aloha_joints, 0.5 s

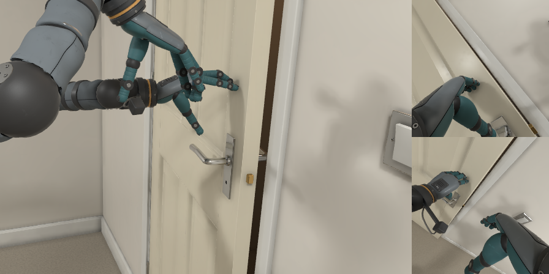R joints 111 33 -67 84 -105 103 -133, 504 -134 1221, 0 0 -100, 100 0 0, 96, tips 15 -12 123, 21 106 124, 4 106 125, -13 107 122, -28 104 102. L joints 79 21 -72 79 -4 -50 75, 692 22 1146, 80 -10 -59, -59 8 -81, 96, tips 15 12 123, 22 -109 123, 4 -106 125, -13 -106 122, -28 -104 102. Torso joints 732. Camera 254 -829 1387, 42 85 -31, 90 -42 6
[1.387, 0.358, -1.260, 1.387, -0.064, -0.868, 1.310, 1.00, 0.015, 0.012, 0.123, 0.022, -0.109, 0.123, 0.004, -0.106, 0.125, -0.013, -0.106, 0.122, -0.028, -0.104, 0.102, 1.944, 0.579, -1.166, 1.474, -1.831, 1.792, -2.323, 1.00, 0.015, -0.012, 0.123, 0.021, 0.106, 0.124, 0.004, 0.106, 0.125, -0.013, 0.107, 0.122, -0.028, 0.104, 0.102, 0.732]

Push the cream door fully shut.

[1.426, 0.075, -1.192, 0.691, -0.277, -0.421, 1.431, 1.00, 0.015, 0.012, 0.123, 0.022, -0.106, 0.124, 0.004, -0.106, 0.125, -0.013, -0.106, 0.122, -0.028, -0.104, 0.102, 1.937, 0.570, -1.173, 1.446, -1.837, 1.780, -2.341, 1.00, 0.015, -0.012, 0.123, 0.021, 0.106, 0.124, 0.004, 0.106, 0.125, -0.013, 0.107, 0.122, -0.028, 0.104, 0.102, 0.732]
